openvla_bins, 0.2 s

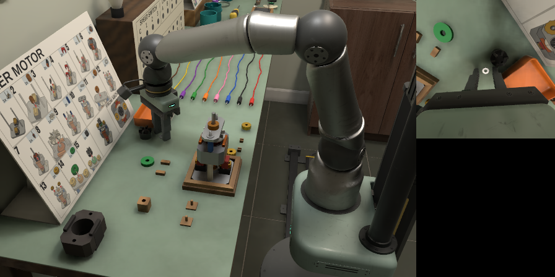R -119 -16 1023, 0 81 58, -62 -46 64, 30. Camera 597, 0 -81 -58

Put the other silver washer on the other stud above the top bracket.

128 129 129 128 128 128 70
